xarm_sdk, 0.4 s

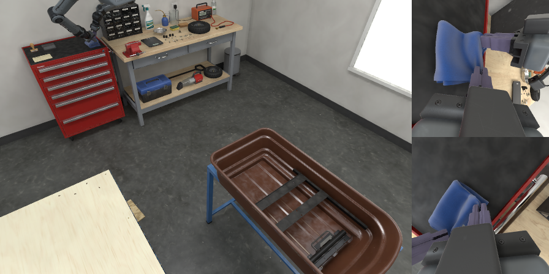R 555 -65 1021, 36 19 -91, 46 -89 0, 5. L 480 -7 1031, 39 -71 -58, -36 -70 62, 4. Base. Camera -1779 1496 2049, 40 -62 -68, -84 -55 0
right.set_servo_cartesian([555.4, -64.8, 1020.9, -179.9, -24.3, 27.3])
right.set_gripper_position(42)
left.set_servo_cartesian([479.7, -7.0, 1031.2, 133.4, -32.0, 2.1])
left.set_gripper_position(38)
base.move(0.0, 0.0, 0.0)

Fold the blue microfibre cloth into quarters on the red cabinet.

right.set_servo_cartesian([558.2, -65.2, 1017.5, -179.9, -24.3, 27.4])
right.set_gripper_position(28)
left.set_servo_cartesian([476.8, -13.6, 1025.5, 132.6, -31.8, 2.6])
left.set_gripper_position(0)
